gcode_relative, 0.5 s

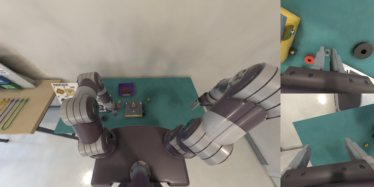R 267 -392 305, 0 0 -100, 0 100 0, 94. L 344 241 36, 1 0 -100, -37 93 0, 20. Base. Head 0 57. Camera 12 0 869, 54 0 -84, 0 -100 0

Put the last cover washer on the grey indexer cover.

T1 G91 G1 X-0.5 Y-0.1 Z0.1
T2 G91 G1 X37.5 Y-55.5 Z65.7 A0.0 B0.3 C0.0 S15.8
